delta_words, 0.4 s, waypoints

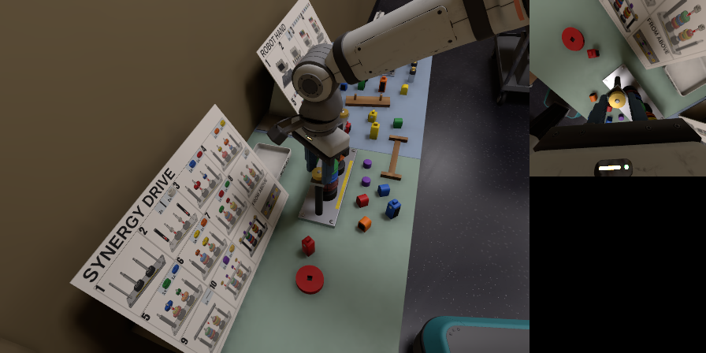R 53 481 444, 0 100 0, -56 0 83, 37. Camera 638, -9 73 67, 99 12 0

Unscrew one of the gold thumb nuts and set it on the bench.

R down 1 cw 54
